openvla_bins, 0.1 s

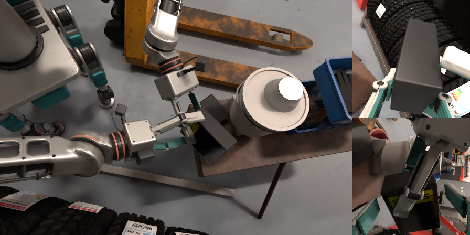R 36 34 564, 87 -16 48, 31 -57 -76, 115. L 60 40 591, 39 90 19, -68 42 -60, 49. Camera 1247, 7 -29 -95

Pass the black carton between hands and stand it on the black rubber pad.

125 136 127 128 128 128 203 127 125 133 128 136 136 52
